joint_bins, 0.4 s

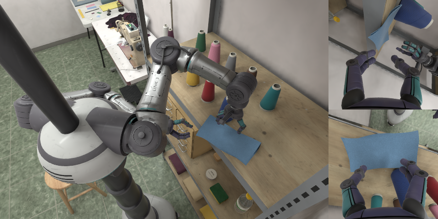R joints 113 -9 -87 121 -110 80 4, 193 -386 81, 0 0 -100, 40 92 0, 56, tips 0 -34 96, 8 33 97, -8 33 97. L joints 62 -10 79 104 -4 38 89, 172 -257 34, 15 -96 -22, 36 -15 92, 25, tips 0 19 96, 8 -18 96, -8 -18 97. Torso joints 640. Camera -204 -333 613, 59 25 -77, 30 -95 -8

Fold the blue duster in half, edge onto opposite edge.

109 135 156 129 161 109 123 173 128 128 128 128 128 128 128 128 128 128 128 128 128 128 128 128 78 128 128 128 128 128 128 128 128 128 128
